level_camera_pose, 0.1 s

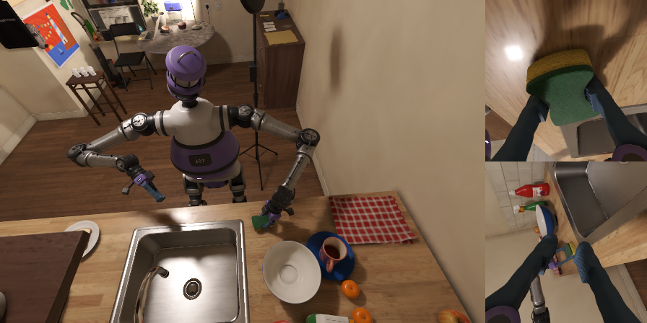R -406 805 470, 67 44 -60, -11 85 51, 22. L 44 982 432, -34 94 -8, 21 -1 -98, 37. Camera 1004, -5 78 63, 100 6 0
R399701368567544440489585551022 L511746358466594492521499402037

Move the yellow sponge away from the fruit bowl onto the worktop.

L511746358466594492521499402077
